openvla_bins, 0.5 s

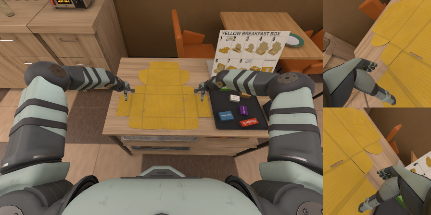R 243 -85 821, 0 60 80, 2 -80 60, 81, tips 13 -10 103, 18 89 104, 3 89 105, -11 90 102. L -213 -88 827, 0 60 80, -2 80 -60, 81, tips 13 10 103, 18 -89 104, 3 -89 105, -11 -90 102. Base. Head 0 60. Camera 1466, 0 -50 -87

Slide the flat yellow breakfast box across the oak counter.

129 127 130 128 128 128 255 128 128 128 128 128 128 128 128 128 128 128 128 128 128 128 128 128 128 255 128 128 128 128 128 128 128 128 128 128 128 128 128 128 128 128 128
